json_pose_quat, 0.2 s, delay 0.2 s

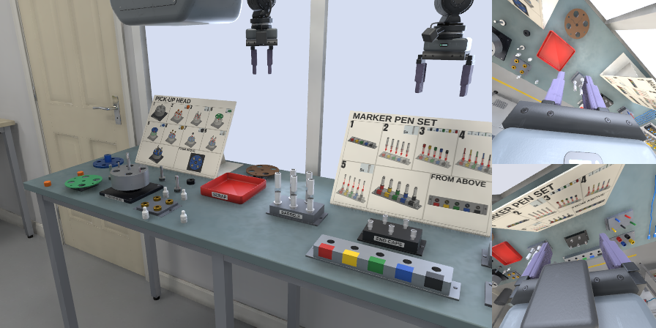R 434 -483 359, 0 0 -100, 0 -100 0, 94. L 327 15 394, 0 0 -100, 63 -78 0, 36. Base. Camera -606 -776 496, 69 65 -32, 68 -74 -2
{"right": {"position": [0.434, -0.483, 0.359], "rotation": [0.001, -1.000, 0.000, 0.000], "gripper": 0.094}, "left": {"position": [0.327, 0.015, 0.394], "rotation": [0.001, 0.943, 0.333, 0.002], "gripper": 0.036}, "base": [0.000, 0.000, 0.000]}

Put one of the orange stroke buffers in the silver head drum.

{"right": {"rotation": [0.000, -1.000, 0.000, 0.000]}, "left": {"position": [0.284, 0.090, 0.345], "rotation": [0.000, 0.910, 0.414, 0.001]}}
